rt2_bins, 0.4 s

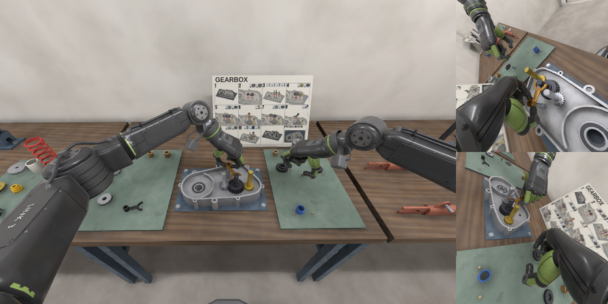R 488 -221 98, 0 0 -100, 64 77 0, 22, tips 16 21 106, 17 73 108, 6 44 74, -10 40 66, -22 39 60. L 531 -5 73, 6 3 -100, 19 98 4, 5, tips 18 -32 107, 18 -59 107, 6 -45 62, -11 -43 56, -22 -41 51. Base. Head 0 43. Camera 106 -2 543, 73 0 -68, 0 -100 0

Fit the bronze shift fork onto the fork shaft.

0 128 128 128 128 128 128 197 128 128 128 128 128 128 128 128 128 128 128 128 128 128 128 127 128 121 128 128 128 255 128 128 128 128 128 128 128 128 128 128 128 128 128 128 128 128 128 128 128 128
